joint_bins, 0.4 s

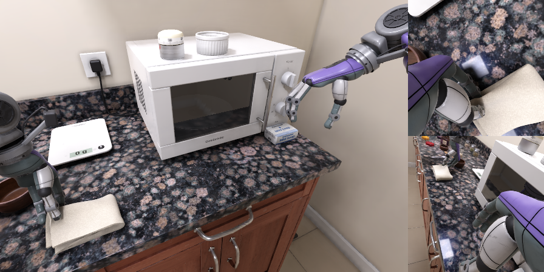R joints 141 81 -105 73 -46 87 129, 446 -430 172, -15 23 -96, 64 77 9, 59, tips 15 9 124, 21 84 125, 4 84 126, -13 84 122. L joints 111 29 -82 71 89 -94 48, 539 121 38, -66 -12 -74, -74 -6 67, 3, tips 16 -39 123, 21 -58 125, 4 -58 125, -12 -54 122. Torso joints 419. Camera 171 -37 408, 75 -35 -56, -42 -91 0

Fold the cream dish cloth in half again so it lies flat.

128 128 128 128 128 128 128 158 128 128 128 128 128 128 128 128 128 128 128 128 130 122 129 115 128 126 121 62 127 135 129 128 121 129 128 123 128 128 121 128 128
